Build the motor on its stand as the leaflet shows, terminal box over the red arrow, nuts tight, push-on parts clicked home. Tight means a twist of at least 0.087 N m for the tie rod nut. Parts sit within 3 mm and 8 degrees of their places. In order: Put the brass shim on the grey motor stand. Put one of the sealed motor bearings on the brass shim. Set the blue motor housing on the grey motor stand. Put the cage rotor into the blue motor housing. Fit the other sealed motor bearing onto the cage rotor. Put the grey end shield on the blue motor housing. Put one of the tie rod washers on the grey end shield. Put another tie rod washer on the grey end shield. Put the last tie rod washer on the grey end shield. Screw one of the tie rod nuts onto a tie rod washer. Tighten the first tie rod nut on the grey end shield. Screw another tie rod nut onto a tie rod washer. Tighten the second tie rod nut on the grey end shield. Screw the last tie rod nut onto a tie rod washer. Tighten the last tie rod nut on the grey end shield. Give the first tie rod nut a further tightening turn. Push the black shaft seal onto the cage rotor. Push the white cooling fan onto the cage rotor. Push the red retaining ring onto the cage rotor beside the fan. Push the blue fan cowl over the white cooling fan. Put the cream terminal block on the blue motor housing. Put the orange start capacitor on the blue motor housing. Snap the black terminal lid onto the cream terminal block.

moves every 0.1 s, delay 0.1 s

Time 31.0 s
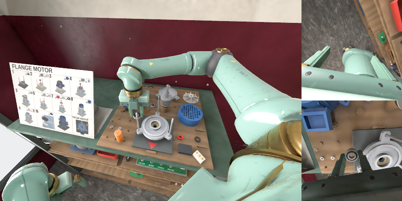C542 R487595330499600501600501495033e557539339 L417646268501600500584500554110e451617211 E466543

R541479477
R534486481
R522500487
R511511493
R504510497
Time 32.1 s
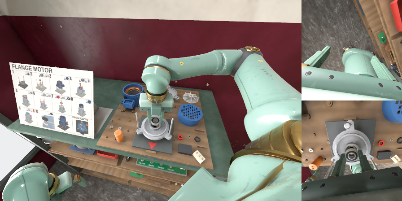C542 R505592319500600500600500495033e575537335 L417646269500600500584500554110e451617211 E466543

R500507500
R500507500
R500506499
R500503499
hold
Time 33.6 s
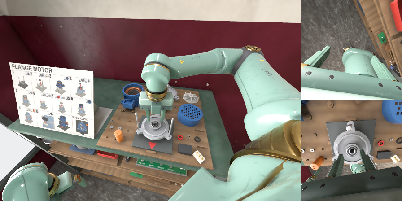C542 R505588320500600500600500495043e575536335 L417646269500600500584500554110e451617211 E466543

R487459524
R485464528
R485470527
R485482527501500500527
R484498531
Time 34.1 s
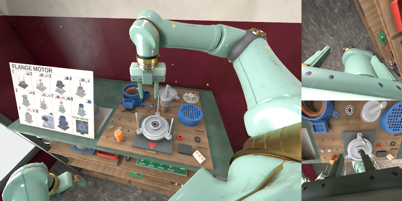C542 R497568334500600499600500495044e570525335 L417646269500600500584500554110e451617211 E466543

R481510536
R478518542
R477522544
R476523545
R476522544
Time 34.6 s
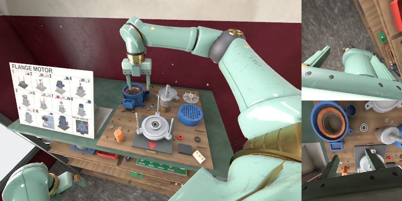C542 R486576356500600499600500495070e557526337 L417646268500600500584500554110e451617211 E466543

R478521542
R481518536
R487514525
R493508514
hold
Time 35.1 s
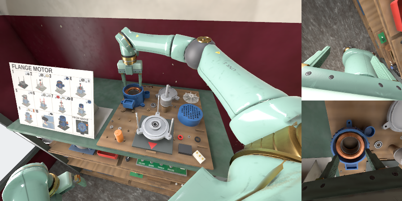C542 R477585375500600499600500495070e539530338 L417646268500600500584500554110e451617211 E466543

R500501501
R500500500
hold
R500504499
R500511499
R499515500
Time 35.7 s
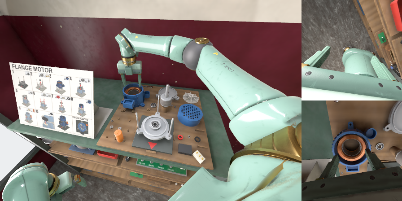C542 R477586376500600500600500495070e538532338 L417646269500600500584500554110e451617211 E466543

R499516500
R500514499
R501510499
R501505499
R500501500
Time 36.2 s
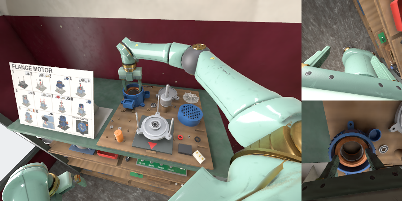C542 R476594376500600500600500495070e538536338 L417646268500600500584500554110e451617211 E466543

R500500500500500500530
hold
R500500499
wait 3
R500494500
R500484500
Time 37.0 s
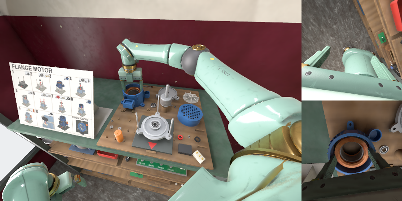C542 R476594376500600500600500495083e537536338 L417646268500600500584500554110e451617211 E466543

R501470497
R504455490e508480499
R508449481
R512449475
R514450472
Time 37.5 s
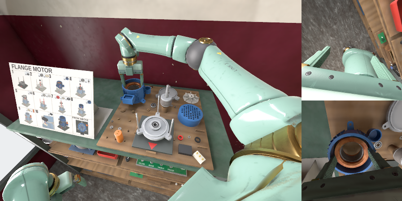C543 R478582372501600501600499495083e542530337 L417646269500600500584500554110e450617210 E466543

R515449471
R515448470
R515448469
R515451468
R516454466
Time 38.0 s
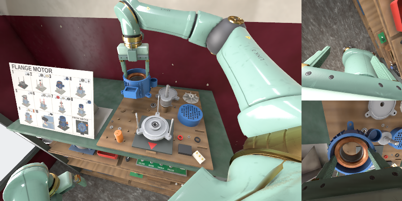C543 R486560357501600501600499495083e553517335 L417646268501600499584500554110e450617210 E466543

R519460461
R522470456
R524478454
R524482453
R522485457e517500496
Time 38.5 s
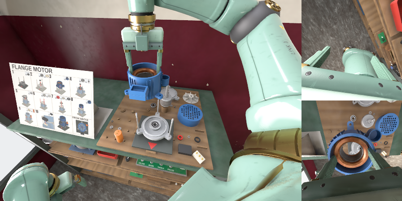C543 R497546336500600501600500495083e566511331 L417646268501600499584500554110e450617210 E466543

R519489464
R513495474
R506502486
R502503493
R501497497
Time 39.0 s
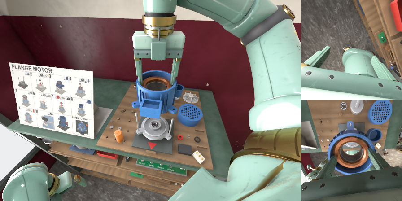C542 R505546320500600501600500495083e572513331 L417646268500600500584500554110e450617211 E466543

hold
R500491498
hold
hold
hold
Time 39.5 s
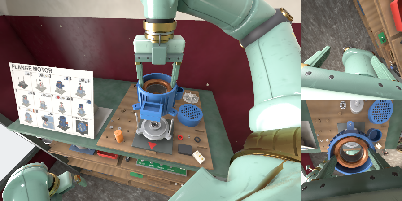C543 R505548320500600501600500495083e573514331 L417646268500600500584500554110e450617210 E466543

hold
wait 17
R500498497499500500500
R500505496
R501505496
R501502497
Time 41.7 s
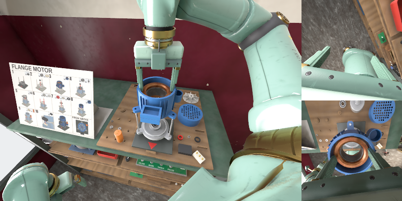C543 R505552319500600500600500495083e573516331 L417646268500600499584500554110e450617210 E466543

R501499498499499500500
R501498498
R500495498
R500493498
hold
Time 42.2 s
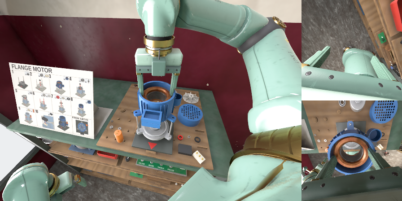C543 R505555319500600500600500496083e573518332 L417646268500600499584500554110e450617210 E466543

hold
hold
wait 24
R500501497
R500510497
R501515498
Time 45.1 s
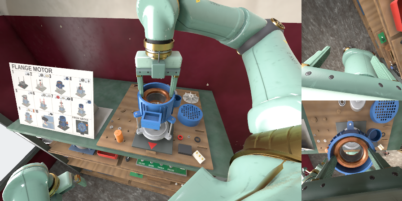C542 R505558319500600500600500496083e574519332 L417646268500600500584500554110e450617211 E466543

R501515498
R500516498
R500516498
R501516498
R501515498
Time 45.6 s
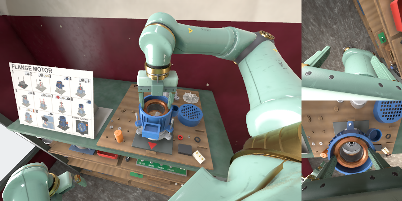C543 R505571319500600500600500496083e575526334 L417646268500600499584500554110e450617210 E466543

R500515498
R500512498
R501507498
R501501498
R501502497
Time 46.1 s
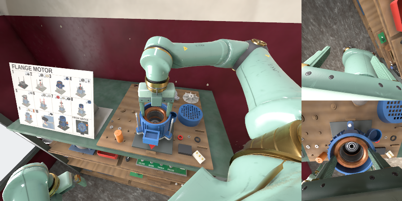C542 R505581319500600500600500496083e575532334 L417646269500600500584500554110e450617211 E466543

hold
R501502497499500500490
R501502497499500500490
R501502497499500500490
R501500499500500500497
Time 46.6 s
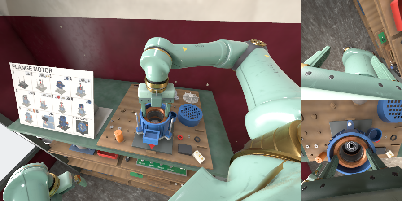C542 R505581319500600499600500496071e575532335 L417646269500600500584500554110e450617211 E466543

R501498500
R501489499
R501480500
R502475504
R505475511
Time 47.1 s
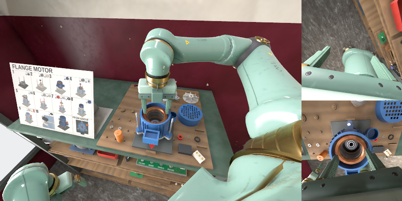C542 R505575320500600499600500496070e575530334 L417646269500600500584500554110e450617211 E466543

R510483522
R514491534
R518495542
R520495547501500500460
R519495546501500500460
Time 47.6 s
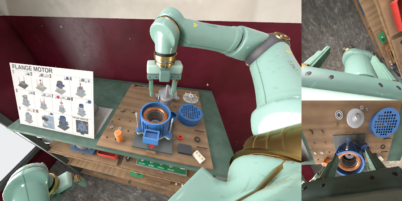C542 R513568336500600499600500496070e582527331 L417646269500600500584500554110e450617211 E466543

R518495543501500500461
R514497533
R509498521
R504499510
hold
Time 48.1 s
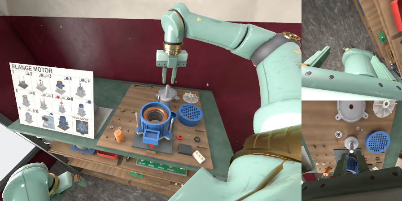C542 R520567354499600499600501496026e586526329 L417646269500600500584500554110e450617211 E466543

hold
R500499499
hold
hold
R500499499
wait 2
R499508499
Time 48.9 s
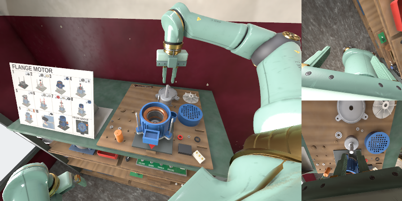C542 R521567354500600500600500496026e586526329 L417646269500600500584500554110e450617211 E466543

R499518500
R500523500500501499500
R501522499
R500522499
R500521499
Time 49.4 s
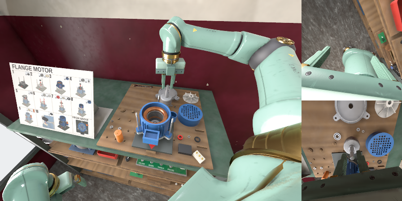C542 R520576354501600500600499495026e587530329 L417646269500600500584500554110e450617211 E466543

R501516500
R501511500
R500506499
R500501499500500501480
R500499500
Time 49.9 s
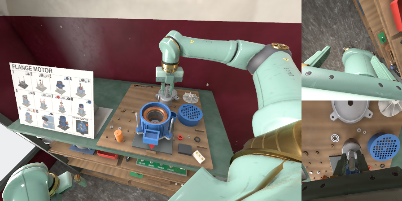C542 R520584354501600500600499495026e587533329 L417646269500600500584500554110e450617211 E466543

hold
hold
R500497500
R500487500
R500473499
R498455497
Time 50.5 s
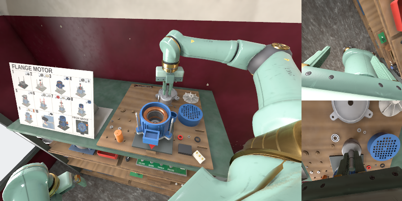C543 R520583354500600499600500495014e588533329 L417646268500600499584500554110e450617210 E466543

R497441493501500500500
R494437485
R490440478
R488443473
R487446471
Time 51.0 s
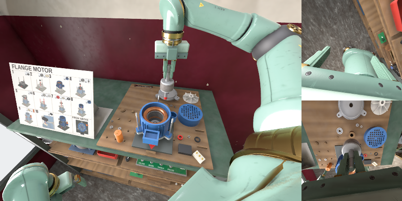C542 R518555349500600500600500495014e584520329 L417646268500600500584500554110e450617211 E466543

R486457466
R484471461
R483494457501500500500
R483514456
R487530466
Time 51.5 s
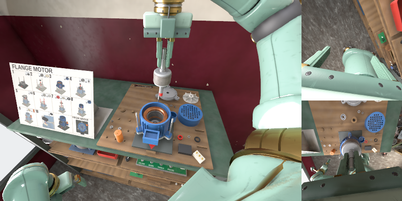C542 R509538330500600501600500495014e576511329 L417646269500600500584500554110e450617211 E466543

R492539478
R497534489
R500523496
R501510498
hold
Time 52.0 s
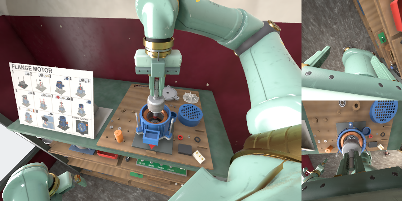C542 R505557319500600500600500495014e573521333 L417646268500600500584500554110e451617211 E466543

hold
hold
R500503499
R500509499500500501500
R500513499
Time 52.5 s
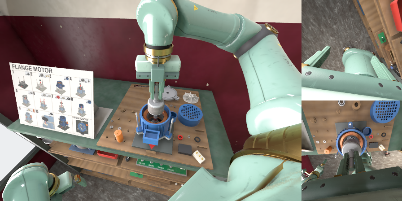C542 R505560319500600500600500495014e573522333 L417646269500600500584500554110e450617211 E466543

R501513499
R501510499
R500505499
R500503499
R500502499
